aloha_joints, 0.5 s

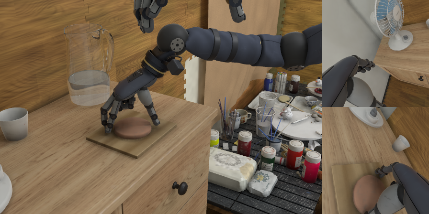R joints 40 47 -23 73 50 -65 3, 644 -445 27, 0 0 -100, 100 0 0, 96, tips 15 -12 123, 24 106 124, 6 105 125, -10 40 66, -22 40 59. L joints 114 -4 -84 60 -105 89 -116, 602 -103 361, 0 0 -100, -100 0 0, 96, tips 15 12 123, 21 -106 124, 4 -106 125, -13 -107 122, -28 -104 102. Torso joints 555. Camera 732 335 468, -18 -87 -45, -98 21 -1
[1.989, -0.071, -1.470, 1.052, -1.826, 1.558, -2.029, 1.00, 0.015, 0.012, 0.123, 0.021, -0.106, 0.124, 0.004, -0.106, 0.125, -0.013, -0.107, 0.122, -0.028, -0.104, 0.102, 0.700, 0.816, -0.404, 1.280, 0.865, -1.135, 0.052, 1.00, 0.015, -0.012, 0.123, 0.024, 0.106, 0.124, 0.006, 0.105, 0.125, -0.010, 0.040, 0.066, -0.022, 0.040, 0.059, 0.555]

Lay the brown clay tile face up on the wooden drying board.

[1.990, -0.070, -1.470, 1.053, -1.826, 1.559, -2.028, 1.00, 0.015, 0.012, 0.123, 0.021, -0.106, 0.124, 0.004, -0.106, 0.125, -0.013, -0.107, 0.122, -0.028, -0.104, 0.102, 0.742, 0.848, -0.390, 1.338, 0.884, -1.222, 0.074, 1.00, 0.015, -0.012, 0.123, 0.024, 0.105, 0.124, 0.006, 0.106, 0.125, -0.010, 0.041, 0.065, -0.021, 0.040, 0.059, 0.555]
